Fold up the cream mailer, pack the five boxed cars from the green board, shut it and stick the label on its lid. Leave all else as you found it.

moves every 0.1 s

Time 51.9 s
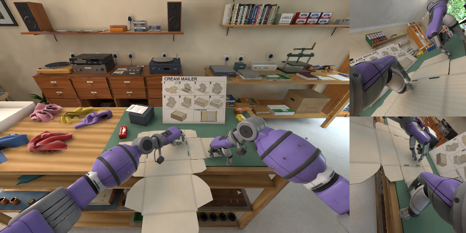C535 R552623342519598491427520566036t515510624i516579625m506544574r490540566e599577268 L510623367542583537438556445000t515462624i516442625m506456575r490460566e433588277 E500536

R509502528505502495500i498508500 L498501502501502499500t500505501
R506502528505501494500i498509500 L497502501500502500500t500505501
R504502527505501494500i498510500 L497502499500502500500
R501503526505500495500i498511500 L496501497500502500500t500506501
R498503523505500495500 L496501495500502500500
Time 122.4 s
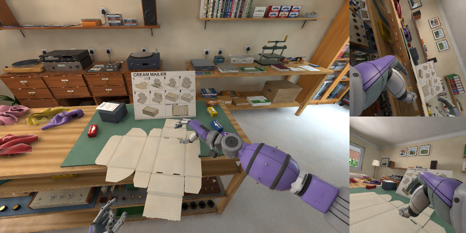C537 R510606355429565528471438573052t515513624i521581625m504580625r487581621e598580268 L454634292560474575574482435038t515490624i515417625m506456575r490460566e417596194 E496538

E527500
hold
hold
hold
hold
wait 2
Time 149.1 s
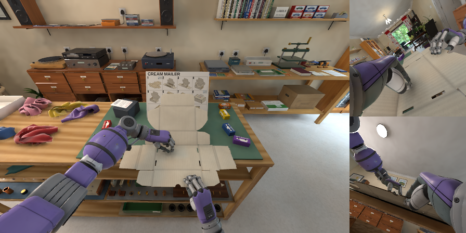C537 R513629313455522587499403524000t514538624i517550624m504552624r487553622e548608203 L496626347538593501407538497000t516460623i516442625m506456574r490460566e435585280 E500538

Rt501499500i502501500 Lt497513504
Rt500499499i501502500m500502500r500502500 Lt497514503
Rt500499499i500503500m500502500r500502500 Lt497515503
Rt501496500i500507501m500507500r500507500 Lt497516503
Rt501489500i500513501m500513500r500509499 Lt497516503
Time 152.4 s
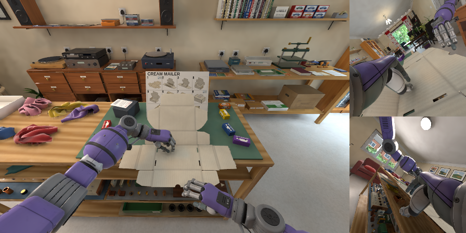C537 R517629298438572533437430534047t515515625i521577626m504578625r488578621e601593217 L497625347538592501408538497000t515464623i516442625m506456574r490460566e434585280 E500538

Rt500489501i498514501m501480488r500487496 Lt495522503
Rt500480500i496521500m502468468r501467477
Rt500477498i495520498m502474459r502465458
Rt500483497i496514497m502487468r505478455
Ri498507498m500499484r502494473 Lt495521503
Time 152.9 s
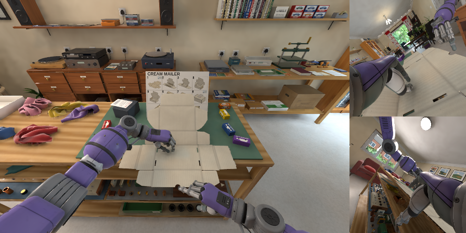C537 R517629298438572533437430534067t515491624i516603625m506544583r490540580e600593217 L497625347538592501408538497000t515464623i516442625m506456574r490460566e435585280 E500538

Rm500500492r500499489
Rr500500495 Lt495521504
Rr499501496 Lt495520504
hold
hold
hold
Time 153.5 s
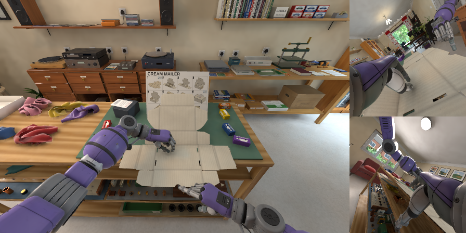C537 R517629298438572533437430534072t515488623i515606624m506544575r490540566e600593217 L497625347538592501408538497000t515463624i516442625m506456574r490460566e434585280 E500538

hold
hold
R499500508t500509502i500497501 L498512500
R499499515t500515502i500492502 L498513500
R499499519t500516501i500489501
R500499521t500512500i500487500e500501519 Lt495522502
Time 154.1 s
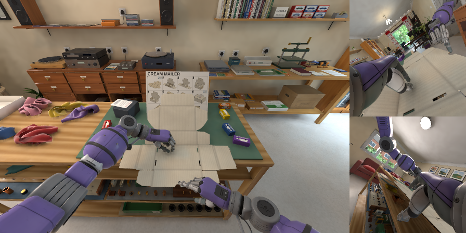C537 R516629304438572533437430534051t515503625i515595625m506544575r490540566e600594221 L496625347538592501408538497000t516463624i516442625m506456574r490460566e435584280 E500538

R500499523t500511500i500489500 Lt495523502
R500499523t500507500i500488500
R500498520t500508500i500494501
R500496516t501520498i501482499m500500497r500500498
R500491510500500499500t500498500i500497500m500500499r501500500
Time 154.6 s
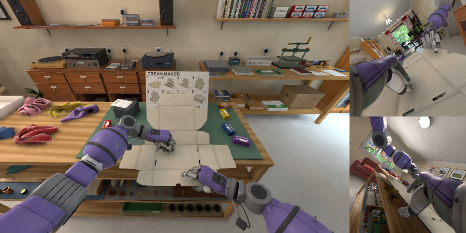C537 R516627313438572532437430534026t517518624i516575625m506544573r490540565e598594230 L496625348538592502408538497000t514463623i516442625m506456574r490460566e434585281 E500538

R500485505499501498500t499511498i501489498m500500499r500500499 Lt495523503
R497481504499501497500t497495500i499506500m500500502r500500501 Lt496523503
R494479505499501497500t497497500m500500501
R493479508498501497500t496495501
R493480511498501497500e516475530 Lt496523504
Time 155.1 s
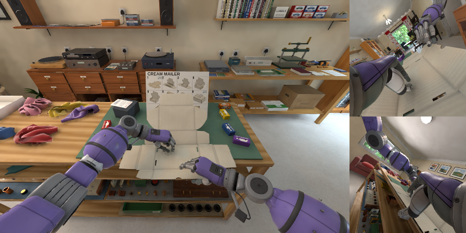C537 R514617316443576532434435537039t515508624i515580625m506544574r490540566e606587238 L496625347538592502408538497000t514463623i516442625m506456574r490460566e435585280 E500538

R492481514498500497500t497503500 Lt497523504
R493483517498500496500t498506500
R495486521498500496500t498508500
R497489525498500496500t498508500
R498493527497499495500t498509500 Lt497524503
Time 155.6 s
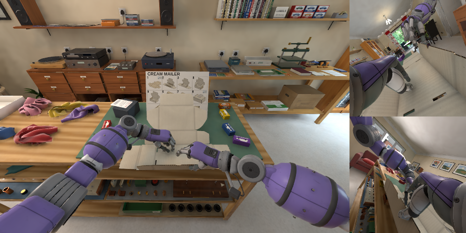C537 R512610325448581529430441540039t515508625i515580625m506544574r490540566e609576254 L496625348538592502408538497000t515463624i516442625m506456574r490460566e434584281 E500538

R498497528497499495500t498510499
R498502527498499495500t497511499
R498506525498498495500t497510499
R498510522498498496500t496508499e487501517
R499511518499499497500
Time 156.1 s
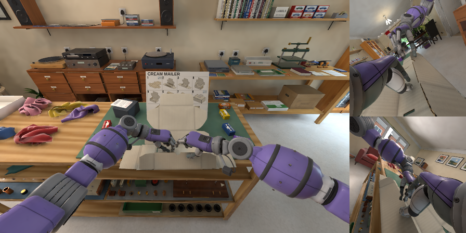C537 R511612337454586524424449541030t516517624i515580625m506544574r490540566e603576264 L496625348538592502408538497000t515463624i516442625m506456574r490460566e435585281 E500538

R500508512 Lt498524502
R500504505500500499500t495502500
Rt494501500
Rt493500500 Lt498524503
R500502499t493499500
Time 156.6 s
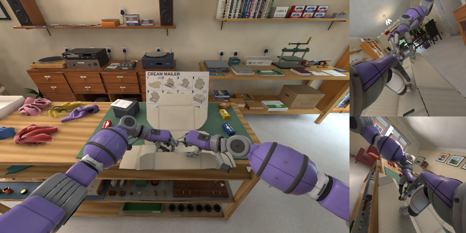C537 R511612339456586523424450541029t517517624i515580625m506544574r490540566e601576266 L497625348538592502408538497000t515464623i516442625m506456574r490460566e435585281 E500538

R503497482502500504500 L498511499
R507493463504500507500t493497500 L498509499t499524504
R512501455504500509500t497496500
R519511459503499510500t499496500 Lt498523504
R533514477499496509500t502498500
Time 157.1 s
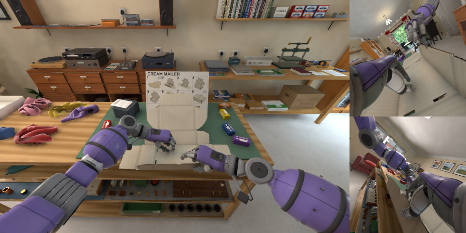C537 R518613320444578527431438538033t510514624i515580625m506544574r490540566e610578248 L497625347538592502408538497000t515465624i516442625m506456574r490460566e435585280 E500538

R547510494497493509500t504499500 Lt499522503
R552507505498493507500t504499500
R548508508499496504500
R529506505
R511503502e502497501 Lt499521502
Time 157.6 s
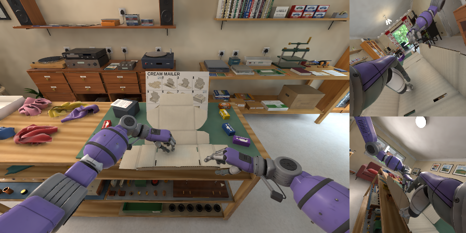C537 R539616321436574521434433534034t515513624i515580625m506544574r490540566e609582238 L497625347538592502408538497000t515464624i516442625m506456574r490460566e434584280 E500538

hold
hold
hold
hold
R499500504
R498499509499499500500
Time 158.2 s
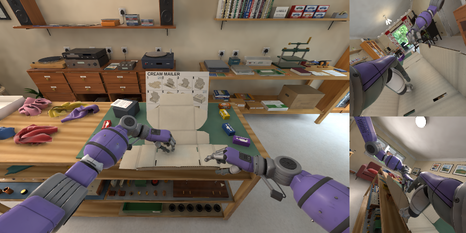C537 R539616322436574520434433534034t515513624i515580625m506544574r490540566e610582239 L497625348538592502408538497000t515464624i516442625m506456574r490460566e435584280 E500538

R496497522499495499500
R494496533499491497500
R487497533499489496500t500501500 Lt499520504
R480499528499489496500
R473500521498489495500
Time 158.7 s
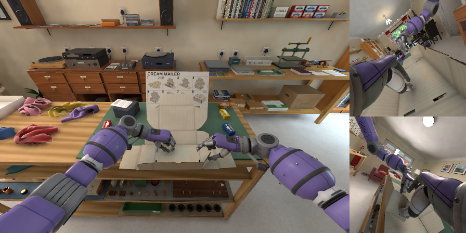C537 R532614336437578507425438523034t516513624i515580625m506544574r490540566e600583259 L497625348538592502408538497000t515464625i516442625m506456574r490460566e435584280 E500538

R468502514497490493500
R464505506496491490500t498501500e483492529
R465507498496492488500 Lt499521502
R469508491496492489500t499502501
R475508486497494492500
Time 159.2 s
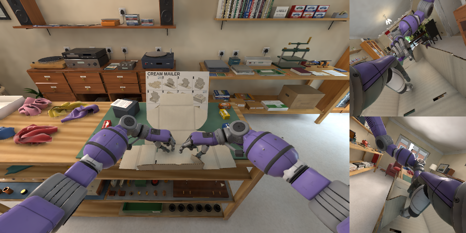C537 R515618335453588492412454514034t514513625i515580625m506544574r490540566e591579273 L497625347538593502408538497000t515464624i516442625m506456574r490460566e434584280 E500538

R482509484498497495500
R490506487500499499500
R507495506501501503500t501501500
R520485524501503505500
R516487521
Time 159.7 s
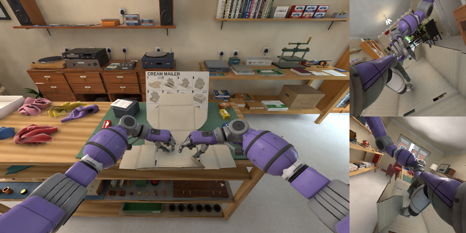C537 R517615337451587493413453514032t514514625i515580625m506544574r490540566e590579273 L497625347538592502408538497000t515464624i516442625m506456574r490460566e434584280 E500538

R505497507500501501500t501499499
hold
hold
hold
R504500502500501501500
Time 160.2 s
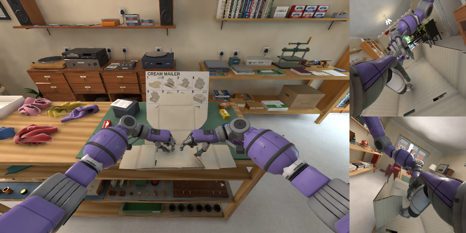C537 R517615338451587493413452515033t515513624i515580625m506544574r490540566e590579274 L497625347538592502408538497000t515464624i516442625m506456574r490460566e435584280 E500538

R525497504502505506500
R547494507506509511500e522502477
R550496511514509511500e519503477
R540500516520507506500
R529504520524505502500
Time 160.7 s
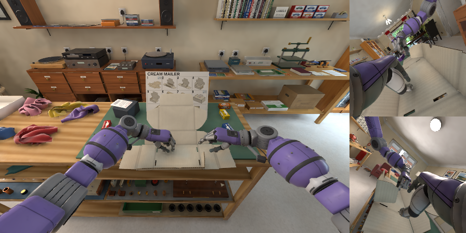C537 R538613345440577521423437512033t515513624i515580625m506544574r490540566e598581265 L497625348538592502408538497000t515464624i516442625m506456574r490460566e435584280 E500538

R521506522527503499500
R518507522528503497500
R517508523526503497500
R508512530518502498500 Lt499520503
R499515538511501498500
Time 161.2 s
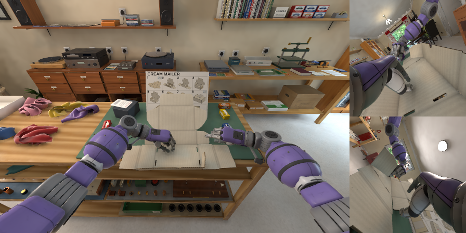C537 R546617360443562554421439487033t515513624i515580625m506544574r490540566e591584268 L496625348538593502408538497000t515464624i516442625m506456574r490460566e434585280 E500538

R486513533506501498500
R472508520
R472499502498500499500e498505497 Lt499520503
R484487485494500498500
R491482475491499498500 Lt499520503
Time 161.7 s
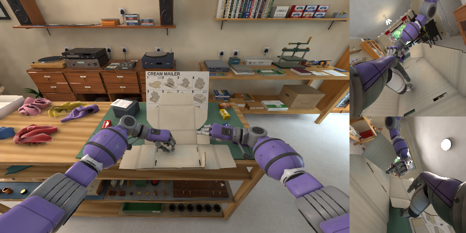C537 R536616362446565553420442489034t514512624i515580625m506544574r490540566e585584273 L497625347538592502408538497000t515464624i516442625m506456574r490460566e434584280 E500538

R485484475490499498500
R478488481489499497500t501501501
R473493488489498496500t501502501
R468498494489498494500
R465504500490498492500t502503500
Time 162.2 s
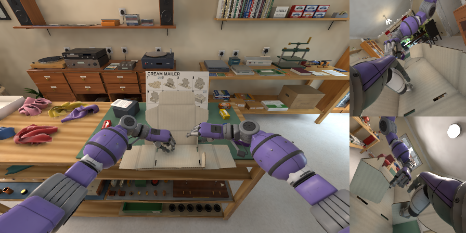C537 R522612354451579537415448498034t514512625i515580625m506544574r490540566e591582270 L496625347538592502408538497000t515464624i516442625m506456574r490460566e434584280 E500538

R467509506491497491500e484488524
R472512511491497492500
R479513513494499494500
R486515512498500497500
R491512510
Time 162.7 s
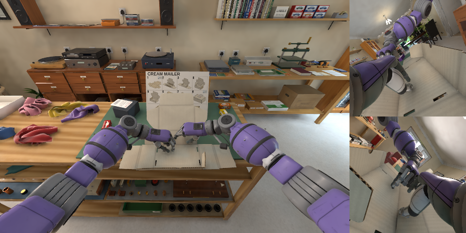C537 R511619358459587527410457501032t516514625i515580625m506544574r490540566e580578281 L497625347538592502408538497000t515464624i516442625m506456574r490460566e435584280 E500538

R496506506500500500500
hold
Rt499500500
R500502501
Rt499499499i500501500
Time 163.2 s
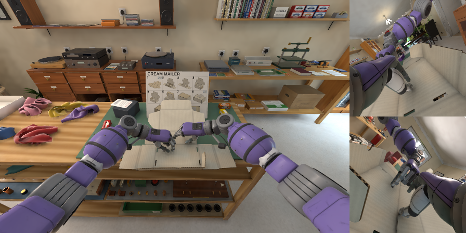C537 R510620359459587527409458501033t516514625i515580625m506544574r490540566e578578282 L497625348538592502408538497000t515464624i516442625m506456574r490460566e435584280 E500538

R513491497503500503500t499493499i500507500
R532475491506501507500t499486500i500511500
R549475490509502510500t499485500 Lt499520503
R556488494512502511500t500493500
R556497493503508508500t500499500e529502472
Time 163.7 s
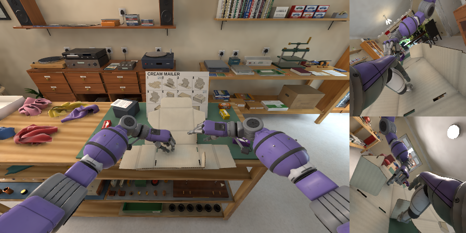C537 R531611356449576540416445498052t515500624i515591625m506544574r490540566e591581271 L496625347538592502408538497000t515464624i516442625m506456574r490460566e434584280 E500538

R552499488487515501500t500502500i500501500
R548499483477519497500
R543500481473520495500
R543500481470521494500
R543501481470521495500
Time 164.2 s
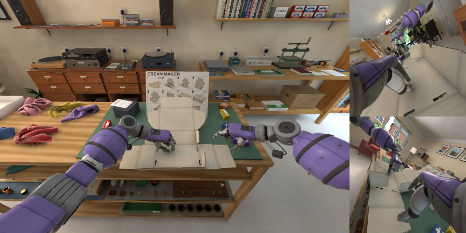C537 R558611345467593516422463550051t515501624i515592625m506544574r490540566e611570258 L497625348538592502408538497000t515464624i516442625m506456574r490460566e435584280 E500538

R539505478471523499500
R535509475472525502500
R528514472476527506500e519477475
R521517470480529510500
R519519467481530512500
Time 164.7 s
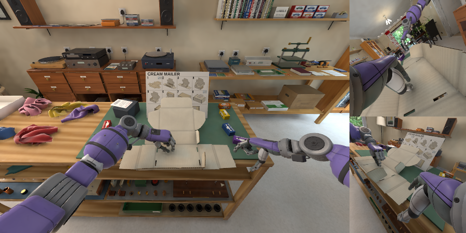C537 R574618329458590491462491592051t515501624i515592625m506544574r490540566e622556245 L497625348538592502408538497000t515464624i516442625m506456574r490460566e435584280 E500538

R516519468482529512500
R512514478488521509500
R505507491495509504500
hold
hold
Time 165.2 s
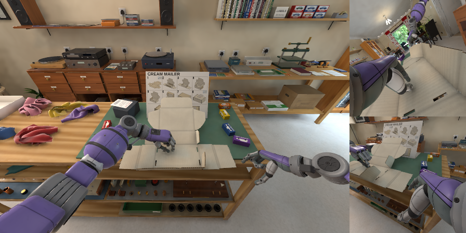C537 R577622321446584490486502599051t515501624i515592625m506544574r490540566e626550237 L497625348538592502408538497000t515464624i516442625m506456574r490460566e435584280 E500538

hold
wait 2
R500500502
hold
hold
R497512501499500502500
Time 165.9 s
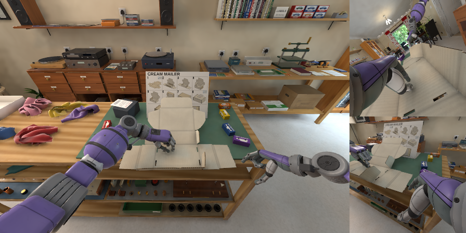C537 R577622321446584490485502599051t515501624i515592625m506544574r490540566e626551238 L497625348538592502408538497000t515464624i516442625m506456574r490460566e435584280 E500538

R495522502499501504500
R495523502499501504500
R496518501500500503500
R490512500500500503500
R485505500499500503500
